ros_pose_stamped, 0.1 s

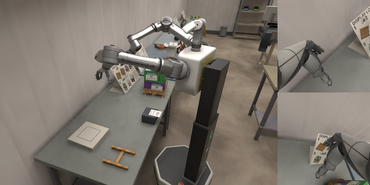R 678 31 324, 1 12 -99, 98 -20 -2, 104, tips 9 -10 133, 25 107 136, 7 113 135, -11 113 132. L 695 277 277, -1 -12 -99, -100 -4 1, 104, tips 9 10 133, 25 -111 135, 6 -112 135, -12 -113 132. Base. Camera -391 1199 986, 53 -67 -51, -79 -62 0
right_pose: {position: {x: 0.6784, y: 0.0309, z: 0.3244}, orientation: {x: -0.773, y: -0.631, z: -0.040, w: 0.045}}
right_gripper: {position: 0.1037}
right_thumb: {thumb_x: 0.0088, thumb_y: -0.0101, thumb_z: 0.1329}
right_index: {index_x: 0.0249, index_y: 0.1074, index_z: 0.1363}
right_middle: {middle_x: 0.0068, middle_y: 0.1130, middle_z: 0.1354}
right_ring: {ring_x: -0.0113, ring_y: 0.1128, ring_z: 0.1318}
left_pose: {position: {x: 0.6950, y: 0.2770, z: 0.2767}, orientation: {x: 0.722, y: -0.690, z: 0.038, w: 0.045}}
left_gripper: {position: 0.1037}
left_thumb: {thumb_x: 0.0088, thumb_y: 0.0099, thumb_z: 0.1330}
left_index: {index_x: 0.0248, index_y: -0.1111, index_z: 0.1353}
left_middle: {middle_x: 0.0063, middle_y: -0.1123, middle_z: 0.1354}
left_ring: {ring_x: -0.0117, ring_y: -0.1135, ring_z: 0.1317}
base: {forward: 0.0000, left: 0.0000, turn_left: 0.000}

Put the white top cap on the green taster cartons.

right_pose: {position: {x: 0.6773, y: 0.0317, z: 0.3257}, orientation: {x: -0.773, y: -0.631, z: -0.040, w: 0.044}}
right_thumb: {thumb_x: 0.0088, thumb_y: -0.0096, thumb_z: 0.1333}
right_index: {index_x: 0.0253, index_y: 0.1115, index_z: 0.1349}
right_middle: {middle_x: 0.0068, middle_y: 0.1131, middle_z: 0.1354}
right_ring: {ring_x: -0.0112, ring_y: 0.1125, ring_z: 0.1317}
left_pose: {position: {x: 0.6939, y: 0.2779, z: 0.2773}, orientation: {x: 0.722, y: -0.690, z: 0.039, w: 0.045}}
left_thumb: {thumb_x: 0.0092, thumb_y: 0.0101, thumb_z: 0.1335}
left_index: {index_x: 0.0248, index_y: -0.1126, index_z: 0.1354}
left_middle: {middle_x: 0.0063, middle_y: -0.1124, middle_z: 0.1354}
left_ring: {ring_x: -0.0117, ring_y: -0.1127, ring_z: 0.1313}
base: {forward: -0.0089, left: 0.0550, turn_left: 0.063}
